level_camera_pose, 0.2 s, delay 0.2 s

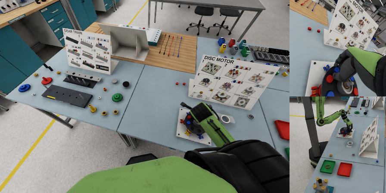R 306 626 289, 0 100 0, 72 0 69, 20, tips 15 28 124, 24 61 125, 7 65 125, -10 43 56. Base. Head -10 56. Camera 694, 0 83 56, 100 0 0
R576656322500600500572500569020t500500500i500500500m500500500r500500500 B500500500 E500500

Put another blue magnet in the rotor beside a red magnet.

R574656321500600500566500575021t500499500i500501500m500499500
